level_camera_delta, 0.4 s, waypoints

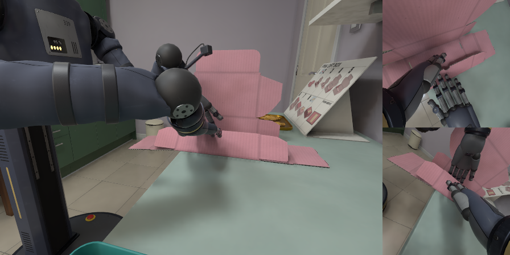R 4 202 422, 5 98 18, 27 -18 94, 32, tips 55 104 74, 27 143 97, 5 158 96, -18 145 98, -40 122 85. L 45 136 489, 29 60 -75, -36 -65 -66, 29, tips 55 -104 74, 27 -143 97, 4 -154 102, -18 -150 91, -40 -123 85. Base. Camera 1011, 0 27 96, 100 -1 0

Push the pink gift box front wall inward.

R502511501499500501498t500500500i500501500m499494506r500500500l500500501 L501512502495500502499t501500500i500499499m500500500r486503500l500500500 B500500500
